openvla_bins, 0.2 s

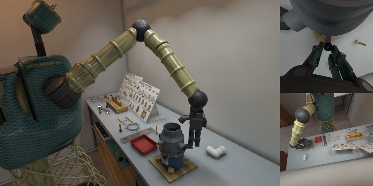R 281 249 834, 3 95 32, 24 -32 92, 25. Base. Camera 667, -7 -95 -32

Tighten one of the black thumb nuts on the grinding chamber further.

128 128 128 128 128 128 22 128 128 128
